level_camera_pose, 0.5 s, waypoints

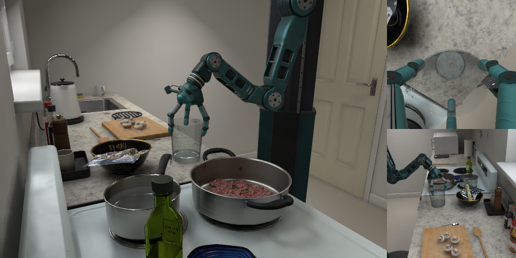R -23 273 1019, -11 99 8, 83 5 56, 110, tips 0 -64 153, 54 31 153, -55 31 153. Camera 1312, 0 26 96, 100 0 0
R494568505489599508583505556110t500500500i500500500m500500500

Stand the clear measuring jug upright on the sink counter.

R494568505489599508583505556115t500497500i503501500m498501500
